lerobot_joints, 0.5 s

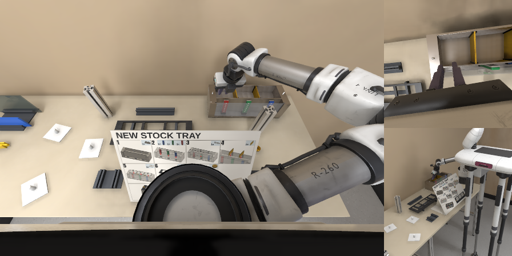R joints 77 109 -96 116 -87 59 34, 734 -139 147, 35 4 -94, 11 -99 0, 21. Torso joints 686. Base. Head 0 57. Camera 240 0 614, 54 0 -84, 0 -100 0
{"j1.pos": 77.1, "j2.pos": 109.0, "j3.pos": -96.1, "j4.pos": 115.5, "j5.pos": -86.6, "j6.pos": 59.2, "j7.pos": 33.6, "grip.pos": 19, "t1.pos": 686.4, "forward.pos": 0.0, "left.pos": 0.0, "turn_left.pos": 0.0, "pan.pos": 0.0, "tilt.pos": 57.3}

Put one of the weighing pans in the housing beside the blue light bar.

{"j1.pos": 69.6, "j2.pos": 107.1, "j3.pos": -91.9, "j4.pos": 126.0, "j5.pos": -89.7, "j6.pos": 62.8, "j7.pos": 40.6, "grip.pos": 23, "t1.pos": 686.2, "forward.pos": 0.0, "left.pos": 0.0, "turn_left.pos": 0.0, "pan.pos": 0.1, "tilt.pos": 57.3}
